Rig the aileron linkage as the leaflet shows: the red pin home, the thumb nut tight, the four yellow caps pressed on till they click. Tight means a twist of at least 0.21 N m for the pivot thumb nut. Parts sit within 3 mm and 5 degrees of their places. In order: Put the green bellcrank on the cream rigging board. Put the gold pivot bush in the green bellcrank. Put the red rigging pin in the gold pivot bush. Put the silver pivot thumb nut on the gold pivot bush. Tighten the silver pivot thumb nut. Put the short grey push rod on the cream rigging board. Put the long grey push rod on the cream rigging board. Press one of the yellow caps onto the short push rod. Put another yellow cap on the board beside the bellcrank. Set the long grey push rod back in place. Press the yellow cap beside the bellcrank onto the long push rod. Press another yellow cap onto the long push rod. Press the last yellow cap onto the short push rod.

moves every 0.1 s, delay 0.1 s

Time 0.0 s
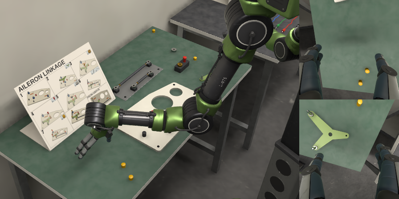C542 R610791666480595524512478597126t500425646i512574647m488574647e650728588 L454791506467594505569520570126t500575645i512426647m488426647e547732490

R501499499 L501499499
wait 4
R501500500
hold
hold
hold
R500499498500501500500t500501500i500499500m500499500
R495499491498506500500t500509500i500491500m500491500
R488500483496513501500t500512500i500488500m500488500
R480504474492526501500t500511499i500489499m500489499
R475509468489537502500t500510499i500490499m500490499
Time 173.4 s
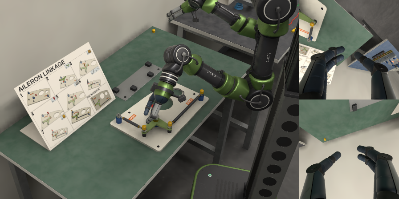C542 R535747688441572536440491421040t500471645i512528646m488528646e632735629 L506743500462592489494486401023t500521645i512480647m488480647e605735524

R496496570510479465500
R498496566505481470500
R499496558501484477500
R501497544500488485500
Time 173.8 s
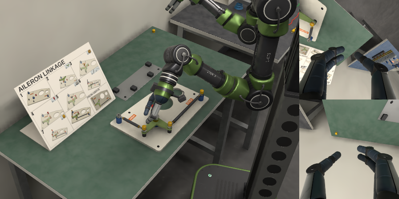C542 R534746711464587533463519409040t500471645i512528646m488528646e615735637 L506743500462592489494486401023t500521645i512480647m488480647e605735524

R501497530500492492500
R502498515
R501498506
hold
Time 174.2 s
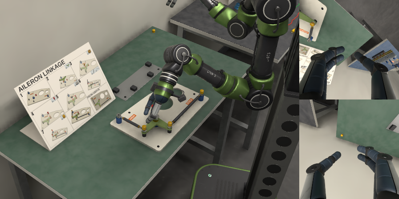C542 R534746721470591530474522406040t500471645i512528646m488528646e611734641 L506743500462592489494486401023t500521645i512480647m488480647e605735524

hold
hold
hold
R501501499 L501501500
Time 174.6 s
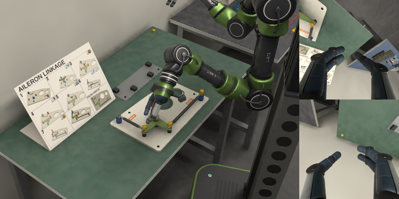C542 R534746722470590530474522406040t500471645i512528646m488528646e610734641 L506743500462592489494486401023t500521645i512480647m488480647e605735525

R501505499e500505500 L502505499e500505500
R501511499e500512500 L502511499e500512500
R501518499e499520500 L501518499e499520500
R501524500e500524500 L501524500e500524500
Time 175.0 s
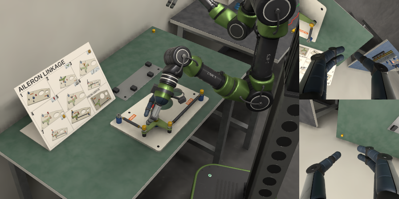C542 R534748721470590530474522406040t500471645i512528646m488528646e611735641 L506746500462592489494486401023t500521645i512480647m488480647e605736525

R501530500e501526499 L500530500e502526500
R501531500e502526499 L501531500e503526500
R501529500e501526499 L501529499e502526500
R501526499e500526500 L502527499e501526500
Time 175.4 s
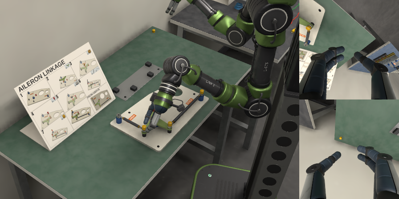C542 R534760722470590530474522406040t500471645i512528646m488528646e611746641 L506757500462592489494486401023t500521645i512480647m488480647e606747525

R501524499e500526500 L501524499e499526500
R501524499e500526500 L501525500e499526500
R501525500e500526500 L501525500e499526500
R501526500e500526500 L501526500e500526500
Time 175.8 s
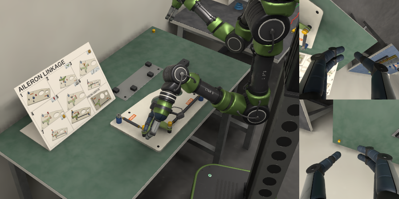C542 R534769721470590530474522406040t500471645i512528646m488528646e611755641 L506766500462592489494486401023t500521645i512480647m488480647e606756525

R501524500e500526500 L501525499e499526500
R501524499e500526500 L501524499e499526500
R501523499e499526500 L501524499e499526500
R501525499e500526500 L501525500e499526500
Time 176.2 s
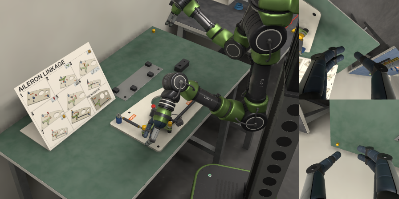C542 R534777721470590530474522406040t500471645i512528646m488528646e611764641 L506775500462592489494486401023t500521645i512480647m488480647e606765525

R501525500e500526500 L501525500e499526500
R501526500e500526500 L501526500e500526500
R501525500e500526500 L501525499e499526500
R501522500e499526501 L501523499e498526500
